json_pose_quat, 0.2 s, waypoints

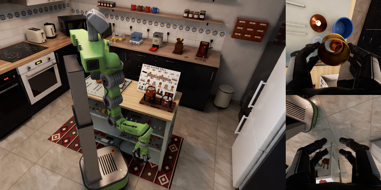R 151 -498 71, -9 -4 -100, 43 -90 0, 31, tips 18 -24 147, 18 23 146, -18 24 147, -18 -24 146. L 277 642 238, 9 22 -97, 63 74 23, 67, tips 19 43 147, 18 -41 147, -18 -40 147, -18 41 147. Base. Camera -207 -1132 1109, 39 72 -58, 90 -44 6
{"right": {"position": [0.151, -0.498, 0.071], "rotation": [0.011, 0.974, 0.221, -0.048], "gripper": 0.031, "thumb": [0.018, -0.024, 0.147], "index": [0.018, 0.023, 0.146], "middle": [-0.018, 0.024, 0.147], "ring": [-0.018, -0.024, 0.146]}, "left": {"position": [0.277, 0.642, 0.238], "rotation": [0.003, 0.339, 0.933, 0.121], "gripper": 0.067, "thumb": [0.019, 0.043, 0.147], "index": [0.018, -0.041, 0.147], "middle": [-0.018, -0.040, 0.147], "ring": [-0.018, 0.041, 0.147]}, "base": [0.000, 0.000, 0.000]}

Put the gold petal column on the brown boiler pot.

{"right": {"position": [0.151, -0.499, 0.071], "rotation": [0.010, 0.975, 0.219, -0.047], "thumb": [0.018, -0.022, 0.146], "middle": [-0.018, 0.023, 0.146]}, "left": {"position": [0.396, 0.518, 0.256], "rotation": [0.059, 0.431, 0.890, 0.135], "gripper": 0.053, "thumb": [0.018, 0.025, 0.144], "index": [0.018, -0.013, 0.140], "middle": [-0.018, -0.013, 0.140], "ring": [-0.018, 0.010, 0.140]}}
